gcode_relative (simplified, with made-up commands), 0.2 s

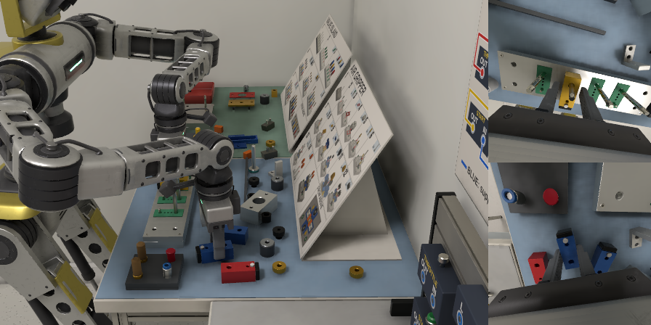R 437 -258 27, 0 0 -100, -30 95 0, 27. L 317 -37 58, 0 0 -100, 6 -100 0, 39. Base. Camera 583 -1149 676, -9 88 -46, 100 8 -3

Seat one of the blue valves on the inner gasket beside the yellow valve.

T1 G91 G1 X0.0 Y-0.1 Z26.1 A0.0 B0.0 C0.0 S13.9
T2 G91 G1 X0.1 Y0.0 Z25.0
